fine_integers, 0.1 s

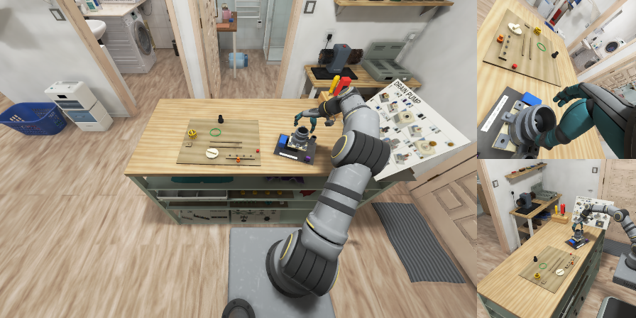R 593 -143 154, 2 -2 -100, 67 75 0, 63, tips 13 1 105, 20 77 106, 6 77 105. Base. Head 0 53. Camera 14 158 678, 60 0 -80, 0 -100 0
59314,-14270,15367,11080,29099,-191,6284,1283,127,10467,2045,7653,10550,577,7689,10545,0,0,0,-11,9236

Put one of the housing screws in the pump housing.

59306,-14252,16137,11079,29113,-192,6242,1294,102,10472,2048,7611,10552,573,7711,10546,0,-1,-1,12,9238
